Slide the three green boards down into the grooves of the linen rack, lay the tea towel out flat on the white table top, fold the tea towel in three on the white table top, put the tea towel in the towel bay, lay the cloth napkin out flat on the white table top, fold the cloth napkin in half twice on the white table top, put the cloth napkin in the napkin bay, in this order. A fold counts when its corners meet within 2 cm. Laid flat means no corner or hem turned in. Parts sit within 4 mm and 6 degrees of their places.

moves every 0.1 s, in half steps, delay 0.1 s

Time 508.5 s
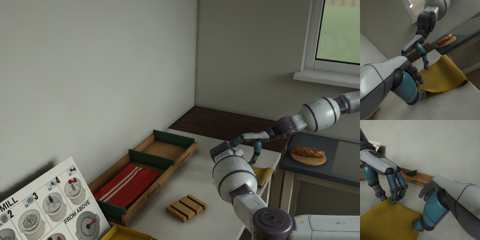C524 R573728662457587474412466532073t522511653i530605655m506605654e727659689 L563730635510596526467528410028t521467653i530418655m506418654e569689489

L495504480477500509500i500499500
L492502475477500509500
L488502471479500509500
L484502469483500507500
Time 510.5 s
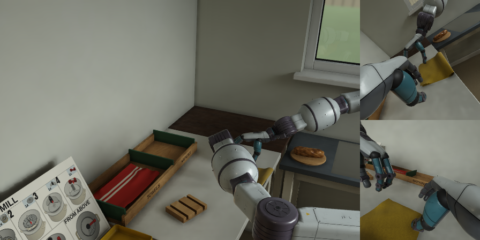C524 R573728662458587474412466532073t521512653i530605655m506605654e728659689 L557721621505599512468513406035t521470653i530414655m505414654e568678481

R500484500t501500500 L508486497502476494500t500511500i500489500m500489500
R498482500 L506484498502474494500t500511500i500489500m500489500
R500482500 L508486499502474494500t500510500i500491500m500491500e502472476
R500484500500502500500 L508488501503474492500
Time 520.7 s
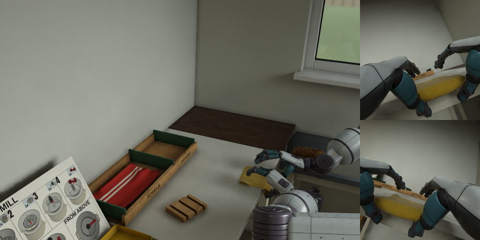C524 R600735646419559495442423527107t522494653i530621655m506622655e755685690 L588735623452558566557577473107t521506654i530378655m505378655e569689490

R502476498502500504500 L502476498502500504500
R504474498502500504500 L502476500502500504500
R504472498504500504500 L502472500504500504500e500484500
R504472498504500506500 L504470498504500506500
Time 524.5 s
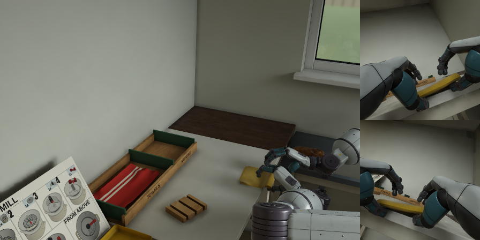C524 R605728644415552497449417524040t522524653i530584655m506585655e760686690 L593729620448552568551583476056t522488654i530407655m506415655e569687491

R504508500t500505500i500494500m500495500 L504506498t500495500i500506500m500505500
R504508498t500505500i500494500m500495500 L504506498t499494500i500506500m500505500
R504506498t500506500i500494500m500495500 L504506498t499493500i500506500m500505500
R504506498t500506500i500494500m500495500e496492500 L502508498t500493500i500506500m500505500
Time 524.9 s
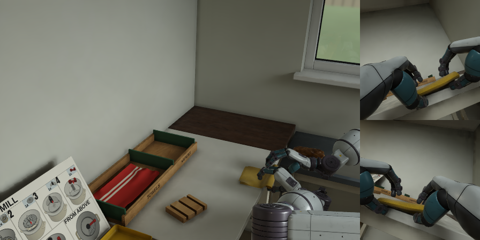C524 R606730644415552497449417524029t522529653i530578655m506579655e761686689 L594730620448552568551583476045t522483654i530414655m506421655e569688492

R504506498t500506500i500494500m500495500 L502508498t500492500i500506500m500505500
R502506496t499506500i500494500m500494500 L504506498t500492500i500506500m500505500
R502508498500500500500t499506500i500494500m500494500e492494501 L504508498t500492500i500507500m500505500
R502506498t500506500i500494500m500494500 L504506498t500492500i500507500m500506500
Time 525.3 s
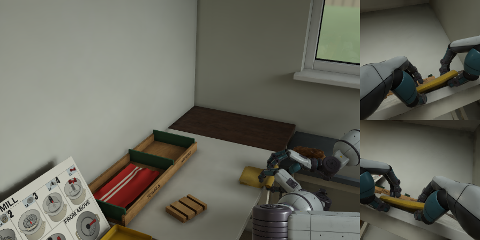C524 R606731643415552497449417524014t522537654i530571655m506572655e760685690 L595732620448552568551583476028t521473654i530422655m506427655e569688492

R502502500t500506500i500493500m500494500 L502506498t500492499i500507499m500506499
R502502498t500506500i500493499m500494500 Lt500492499i500507499m500506499
R502502500t500506500m500494500 Lt500493500i500506500m500505500
Rt500508499 Lt500495500m500504500
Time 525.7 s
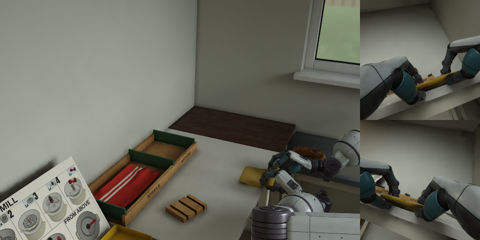C524 R607732643414552497449417524002t521542654i530564655m506566655e760684690 L595733619448552568551583476010t522464653i530431654m506435654e569690492

Rt500510498i500493498m500496498 Lt500495500i500505500m500503500
Rt501516495i500490496m500493496 Lt500494500i500506499
Rt502520493i499487495m501491495 Lt500494500
Lt500492499
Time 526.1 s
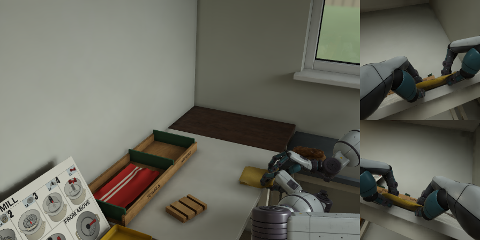C524 R607732643414552497449417524001t521543655i530563655m505565656e760684690 L595733619448552568551583476002t522459654i530436655m506438655e569690492

Lt500492498i500504499m500503499
Lt501487496i500509497m500506497
Lt501482494i499512495m500508496
Li499512495
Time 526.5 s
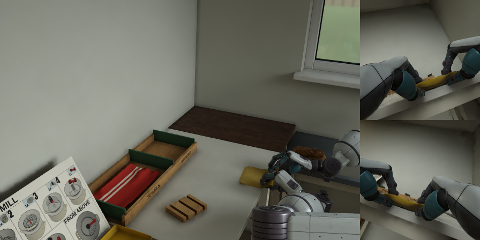C524 R607732643414552497449417524000t521543654i530563655m506565656e760684690 L595733619448552568551583476000t521458654i530437655m506437656e569690492

Lt502481494i499511496
hold
hold
hold
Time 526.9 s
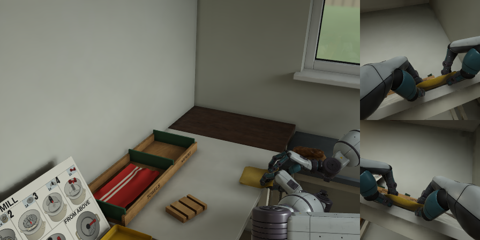C524 R607732643414552497449417524000t521543654i530563655m506565656e760684690 L595733619448552568551583476000t521458654i530439655m505437655e569690492

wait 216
R500488500 L500488500e500486500
R498474500498500498500 L500474502
R494452500498500496500 L496452504498500496500e499464492
R490440501496500494500 L492442503496500494500
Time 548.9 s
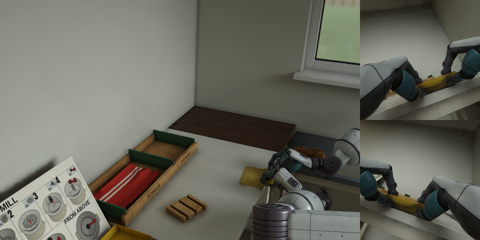C524 R606727643415553497448418524000t521543654i530563655m506564656e761682689 L595728620448552567551582476000t521458654i530439655m505438655e569686491

R484430505497500492500 L483428507497500492500e497446480
R479428511497500490500 L477430510495500490500
R473428514495500490500 L471428514495500490500e499442478
R469430518495500490500 L469430514495500490500
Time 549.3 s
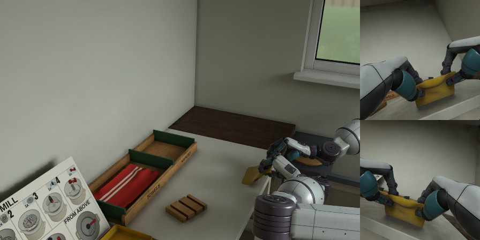C524 R602713645419558495443422527000t521543654i530563655m506564656e762677689 L591714622452558566557578473000t521458654i530439655m505438655e569676487

R465434518495500490500 L465432516495500490500e503446478
R461434519495500490500 L461434519495500488500
R456440521495502490500 L456436521495500488500e505450480
R454444523495502490500 L452442521495500490500
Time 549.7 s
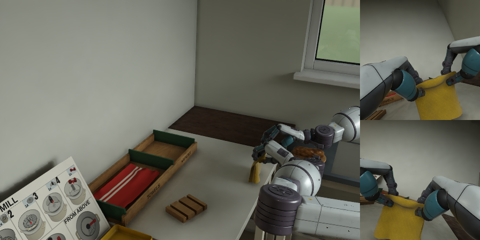C524 R596702648423563493438427529000t521543654i530563655m506564656e759670689 L585703625456563564562573471000t521458654i530439655m505438655e569668484

R450448525497500490500 L448444525497500490500e505458484
R448452527497500490500e458448495 L446454526497500490500
R450458525497500492500 L450460525497502492500
R456468521497502492500 L454472521496502494500
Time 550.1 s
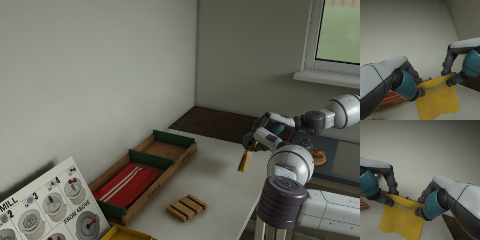C524 R586692653428568491433433531000t521543654i530563655m506564656e751659689 L574692630461568562567567469000t521458654i530439655m505438655e571660482

R467476516 L465476516498500496500e504480498
R477486512 L477486510
R489494507500500498500 L490492505500500498500
hold
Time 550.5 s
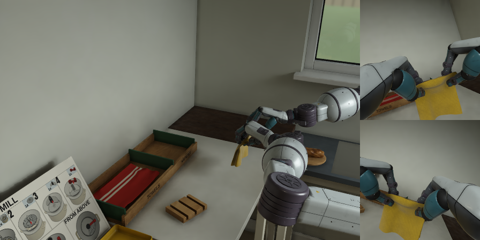C524 R580688656430571490431436533000t521543654i530563655m506564656e744651687 L568688632463570561569565467000t521458654i530439655m505438655e571657481

R498498500500500500500 L498500500500500500500
hold
hold
hold
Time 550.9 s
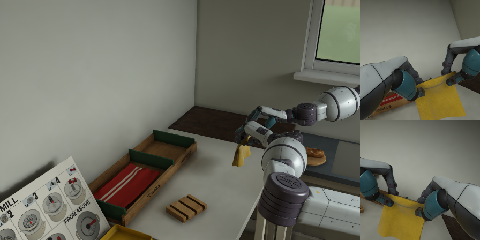C524 R579688656430571490431436533000t521543654i530563655m506564656e744651687 L568688632463570561569565467000t521458654i530439655m505438655e571657481

hold
hold
hold
hold
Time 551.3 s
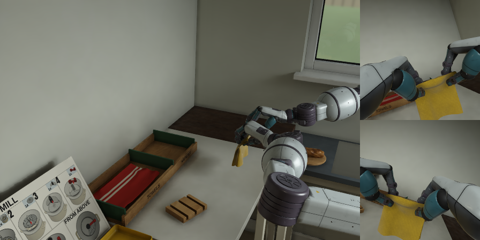C524 R579688656430571490431436533000t521543654i530563655m506564656e744651687 L568688632463570561569565467000t521458654i530439655m505438655e571657481

hold
hold
hold
hold
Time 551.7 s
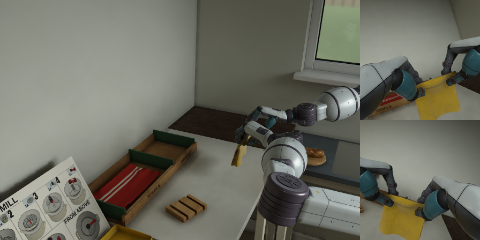C524 R579688656430571490431436533000t521543654i530563655m506564656e744651687 L568688632463570561569565467000t521458654i530439655m505438655e571657481

hold
hold
hold
hold
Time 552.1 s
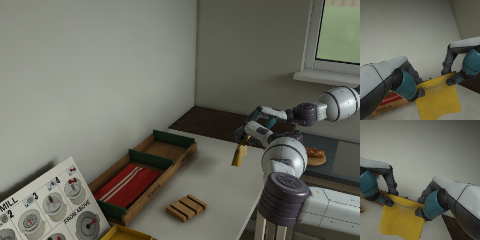C524 R579688656430571490431436533000t521543654i530563655m506564656e744651687 L568688632463570561569565467000t521458654i530439655m505438655e571657481

hold
hold
hold
hold
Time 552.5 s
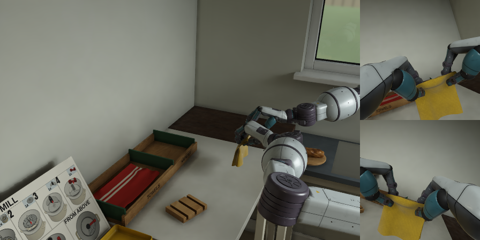C524 R579688656430571490431436533000t521543654i530563655m506564656e744651687 L568688632463570561569565467000t521458654i530439655m505438655e571657481

hold
hold
hold
hold
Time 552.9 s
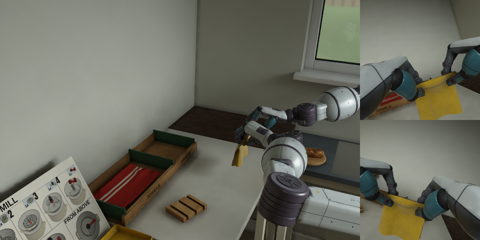C524 R579688656430571490431436533000t521543654i530563655m506564656e744651687 L568688632463570561569565467000t521458654i530439655m505438655e571657481

hold
hold
hold
hold
hold
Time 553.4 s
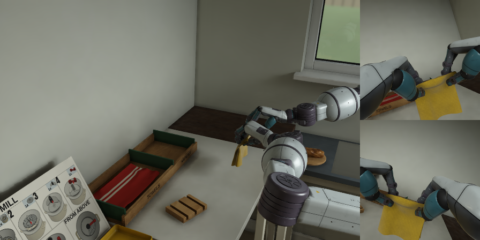C524 R579688656430571490431436533000t521543654i530563655m506564656e744651687 L568688632463570561569565467000t521458654i530439655m505438655e571657481

hold
hold
hold
hold
hold
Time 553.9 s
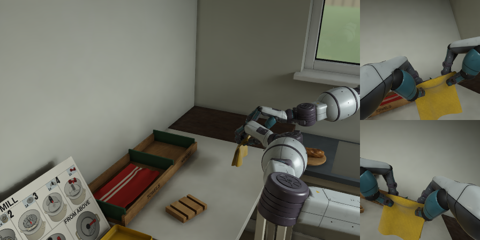C524 R579688656430571490431436533000t521543654i530563655m506564656e744651687 L568688632463570561569565467000t521458654i530439655m505438655e571657481

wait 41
B502500500
B510501500
R500502500 B523502500
B537504500
B550505500
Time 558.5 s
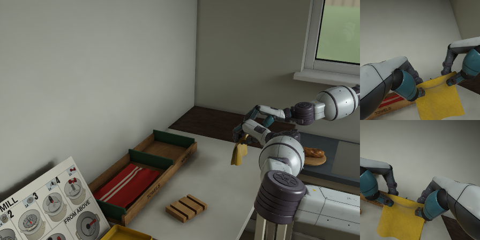C524 R573687659429570490431435532000t521543654i530563655m506564656e737651690 L562687635463570561569565468000t521458654i530439655m505438655e564657484

B559506500
B565506500
B565506500
B561506500
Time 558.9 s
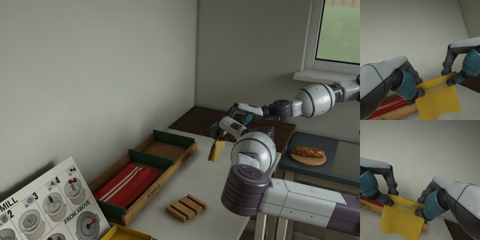C524 R552688667430571490431436533000t521543654i530563655m506564656e720651697 L540688644463570561569565468000t521458654i530439655m505438655e547657491

B554505501
B544504501
B530503500
B515502500
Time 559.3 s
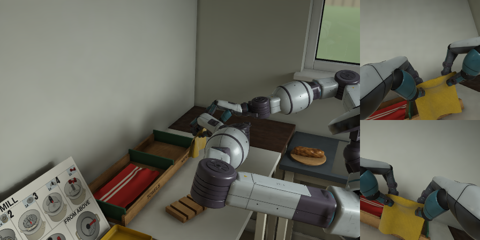C524 R532689676430571490430436532000t521543654i530563655m506564656e699651706 L520689652463570561569564467000t521458654i530439655m505438655e526657500

hold
hold
hold
hold
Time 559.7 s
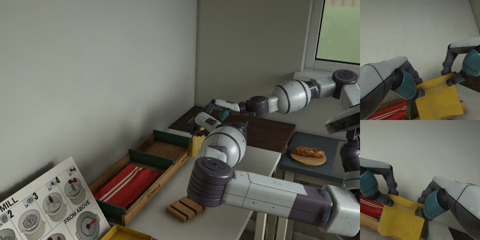C524 R531687676430570490431436532000t521543654i530563655m506564656e695651708 L519688652463570561569565468000t521458654i530439655m505438655e523657501

hold
hold
hold
hold
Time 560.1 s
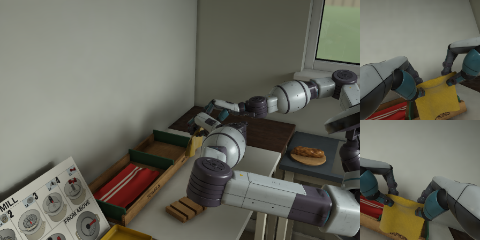C524 R530688676430571490431436532000t521543654i530563655m506564656e695651708 L519689653463570561569565468000t521458654i530439655m505438655e523657501

hold
hold
hold
hold
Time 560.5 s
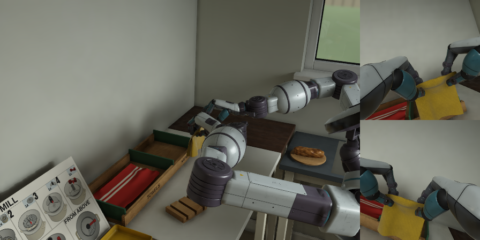C524 R530688676430571490431436532000t521543654i530563655m506564656e695651708 L519688653463570561569565468000t521458654i530439655m505438655e523657501

hold
hold
hold
hold
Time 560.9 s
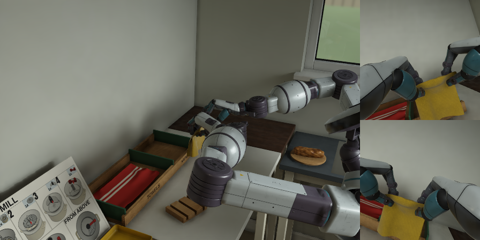C524 R530688676430571490431436532000t521543654i530563655m506564656e695651708 L519688653463570561569565468000t521458654i530439655m505438655e523657501

hold
hold
hold
hold
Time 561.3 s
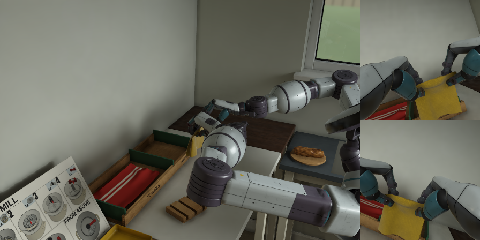C524 R530688676430571490431436532000t521543654i530563655m506564656e695651708 L519688653463570561569565468000t521458654i530439655m505438655e523657501

hold
hold
hold
hold
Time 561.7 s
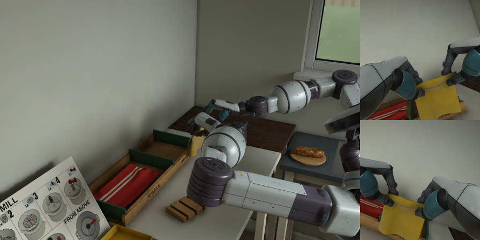C524 R530688676430571490431436532000t521543654i530563655m506564656e695651708 L519688653463570561569565468000t521458654i530439655m505438655e523657501

hold
hold
hold
hold
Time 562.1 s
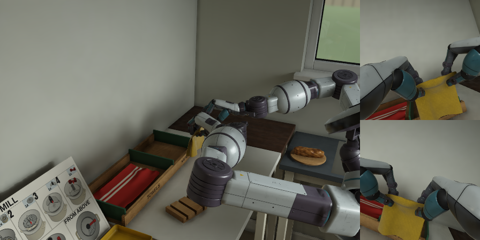C524 R530688676430571490431436532000t521543654i530563655m506564656e695651708 L519688653463570561569565468000t521458654i530439655m505438655e523657501

hold
hold
hold
hold
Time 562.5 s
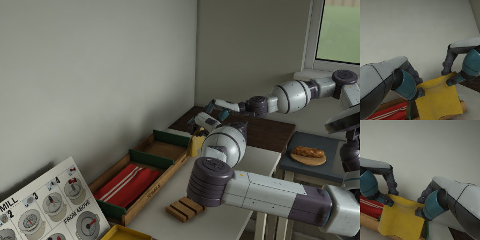C524 R530688676430571490431436532000t521543654i530563655m506564656e695651708 L519688653463570561569565468000t521458654i530439655m505438655e523657501

hold
hold
hold
hold
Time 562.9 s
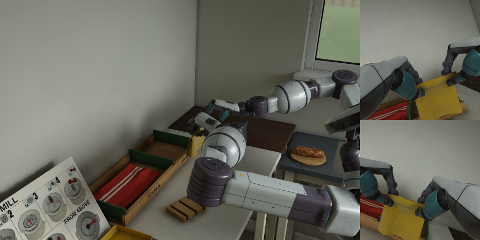C524 R530688676430571490431436532000t521543654i530563655m506564656e695651708 L519688653463570561569565468000t521458654i530439655m505438655e523657501

hold
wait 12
R492500503 L492500503
R479498509 L481498509
R465500516 L465498518
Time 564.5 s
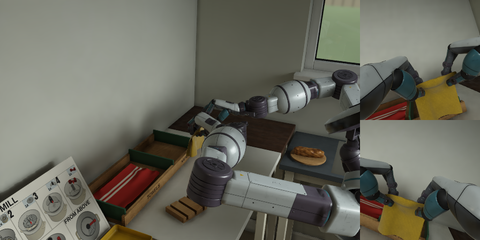C524 R529688676430571490431436532000t521543654i530563655m506564656e693651708 L518688653463570561569565468000t521458654i530439655m505438655e522657501

R452500523 L454500523e499502508
R442500528 L442500526
R434498530 L434498528e499502510
R430500531 L430498529
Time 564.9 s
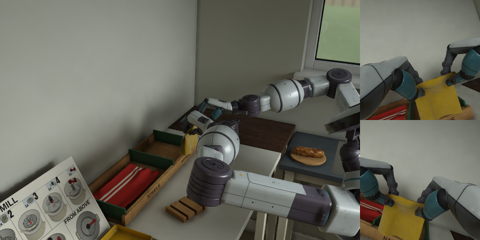C524 R521688680430571490430436532000t521543654i530563655m506564656e687650707 L510688657463570561569564467000t521458654i530439655m505438655e522658503

R430500531 L428498531e501504518
R430500533 L430500531
R432500533 L430500531e501508522
R430504531 L430504531
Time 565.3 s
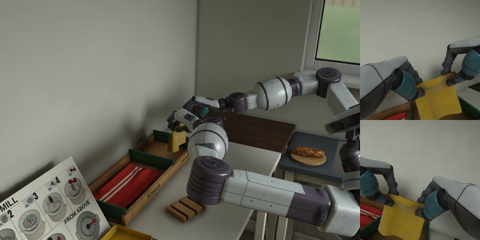C524 R507688686430571489430436532000t521543654i530563655m506564656e674648706 L495688663463571560569564467000t521458654i530439655m505438655e522659507

R430508529 L428510531e500514528
R430516529 L430516531
R432518531 L430516529e502514530
R434518532 L436518530
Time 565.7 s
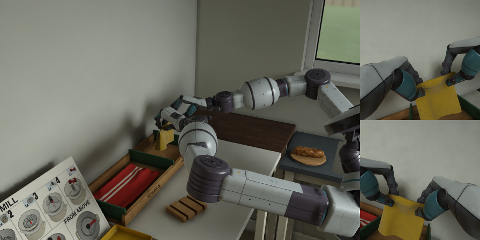C524 R492689692430571489430436532000t521543654i530563655m506564656e660650704 L481690669463571560569564467000t521458654i530439655m505438655e522661512

R438516528 L438518530
R444526526 L444530526e502524534
R448524525 L448524525
R456524523 L456524521
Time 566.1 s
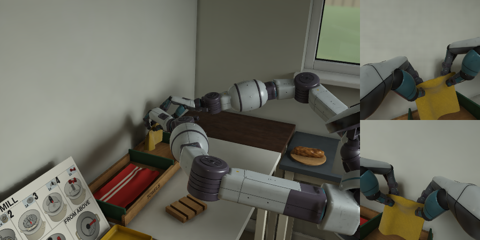C524 R478694699430571489430436532000t521543654i530563655m506564656e645656700 L467694676463571561569564467000t521458654i530439655m505438655e523666521

R465516520 L465516518
R473514514 L473516514
R477516510 L477514510
R481512509 L483512509
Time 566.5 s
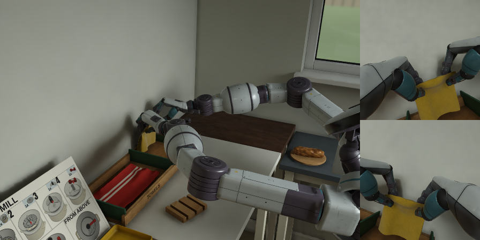C524 R472697702430571489430436532000t521543654i530563655m506564656e640659699 L460698679463571561569564467000t521458654i530439655m505438655e523669525

R487510507 L488510505500500500500e503502508
L494504502
L498498500
hold
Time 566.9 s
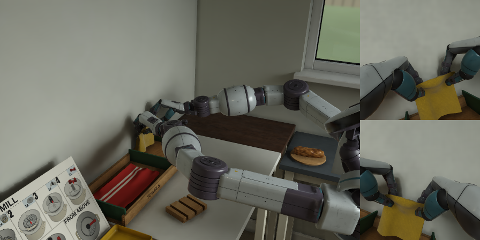C524 R469699704430571490431436532000t521543654i530563655m506564656e637661698 L458699680463570561569564467000t521458654i530439655m505438655e524669527

hold
hold
hold
hold
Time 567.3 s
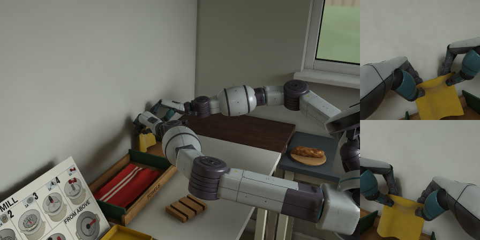C524 R469699703430571490431436532000t521543654i530563655m506564656e637662698 L458700680463570561569564467000t521458654i530439655m505438655e524670527

hold
hold
hold
hold
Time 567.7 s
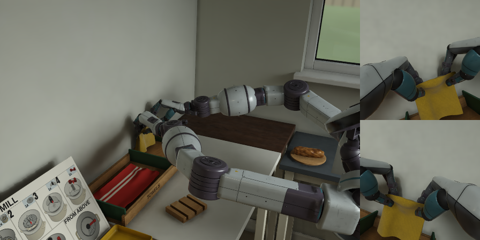C524 R469699703430571490431436532000t521543654i530563655m506564656e638662698 L458700680463570561569564467000t521458654i530439655m505438655e524670527

hold
hold
hold
hold
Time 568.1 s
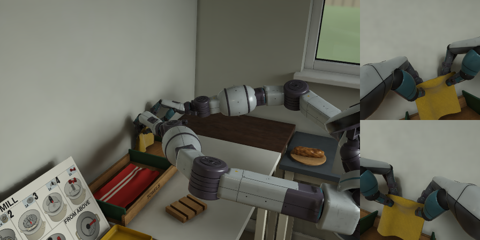C524 R469699703430571490431436532000t521543654i530563655m506564656e638662698 L458700680463570561569564467000t521458654i530439655m505438655e524670527

hold
hold
hold
hold
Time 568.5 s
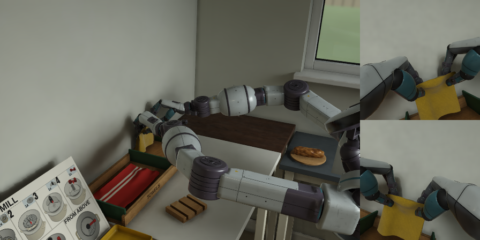C524 R469699703430571490431436532000t521543654i530563655m506564656e638662698 L458700680463570561569564467000t521458654i530439655m505438655e524670527

hold
hold
hold
hold
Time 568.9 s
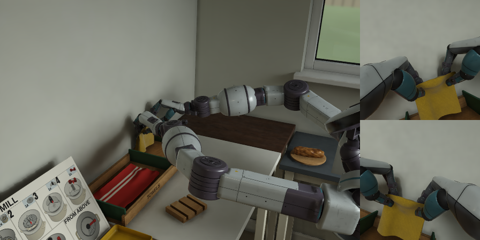C524 R469699703430571490431436532000t521543654i530563655m506564656e638662698 L458700680463570561569564467000t521458654i530439655m505438655e524670527

hold
hold
hold
hold
